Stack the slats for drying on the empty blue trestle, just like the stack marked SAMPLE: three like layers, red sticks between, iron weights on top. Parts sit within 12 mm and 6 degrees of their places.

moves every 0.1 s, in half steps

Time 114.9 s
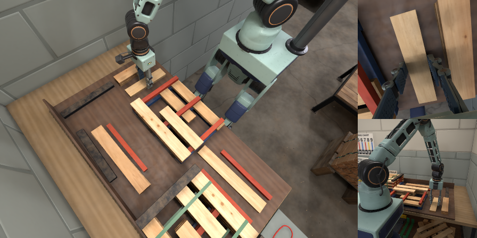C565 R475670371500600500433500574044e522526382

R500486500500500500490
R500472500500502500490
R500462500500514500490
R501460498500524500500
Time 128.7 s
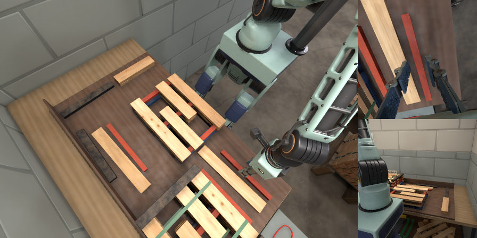C565 R575659273500600500572500569034e588524331

R503520500500500500494
R506540499
R504546498
R500538500
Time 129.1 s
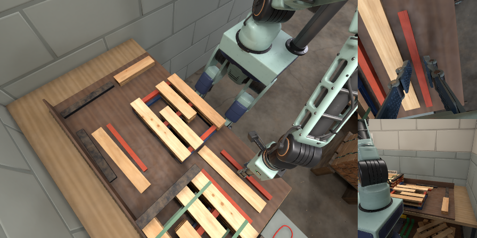C565 R575666273500600501572500569028e588528328

R499524502
R500512500
R500504500
hold
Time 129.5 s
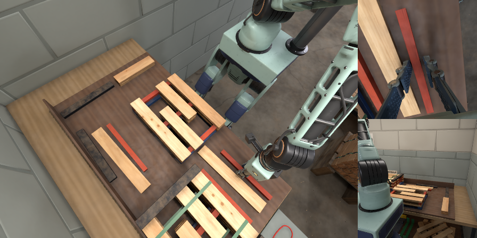C565 R575669273500600500572500569028e588530326

R500500500500500500487
hold
hold
hold
